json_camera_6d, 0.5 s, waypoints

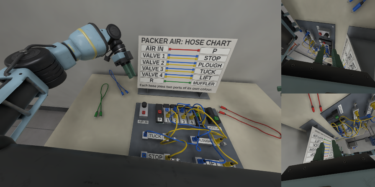R 551 -8 361, -67 19 72, -43 69 -58, 25. L -47 -100 510, 44 85 29, 39 -47 79, 25. Base. Head 5 50. Camera 522, 0 -64 -76
{"right": {"position": [0.551, -0.008, 0.361], "rotation": [0.604, 0.700, 0.382, -0.431, 0.690, -0.582], "gripper": 0.025}, "left": {"position": [-0.047, -0.100, 0.510], "rotation": [-0.810, 0.229, 0.540, 0.392, -0.473, 0.789], "gripper": 0.025}, "base": [0.000, 0.000, 0.000], "head": [0.093, 0.870]}

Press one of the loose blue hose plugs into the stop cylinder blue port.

{"right": {"position": [0.551, -0.008, 0.361], "rotation": [0.604, 0.700, 0.382, -0.431, 0.690, -0.582], "gripper": 0.025}, "left": {"position": [-0.065, -0.089, 0.532], "rotation": [-0.882, 0.472, 0.014, -0.145, -0.299, 0.943], "gripper": 0.025}, "base": [0.000, 0.000, 0.000], "head": [0.094, 0.870]}
